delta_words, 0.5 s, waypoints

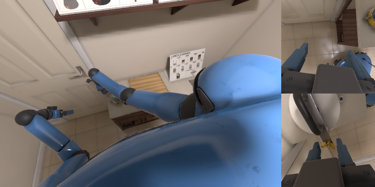R -315 731 448, 0 100 0, 9 0 -100, 40. L -536 657 226, -1 90 43, 100 0 2, 94. Base. Camera 935, 0 87 50, 100 0 0

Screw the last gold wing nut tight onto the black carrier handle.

R right 1 ccw 59 L right 0 B500500500
